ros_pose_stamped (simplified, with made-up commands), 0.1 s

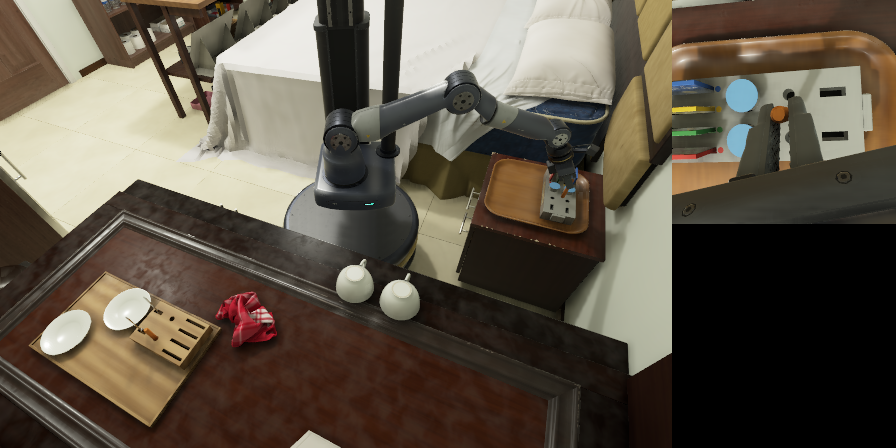R 74 761 124, 7 50 -87, 99 -13 0, 10. Base. Camera 1013 107 996, -65 -11 -75, -8 99 -8
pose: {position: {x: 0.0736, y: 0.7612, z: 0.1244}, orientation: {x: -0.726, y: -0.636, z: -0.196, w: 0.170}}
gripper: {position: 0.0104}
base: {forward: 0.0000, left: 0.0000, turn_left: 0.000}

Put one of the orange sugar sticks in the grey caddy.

pose: {position: {x: 0.0757, y: 0.7749, z: 0.1184}, orientation: {x: -0.726, y: -0.637, z: -0.196, w: 0.170}}
gripper: {position: 0.0076}
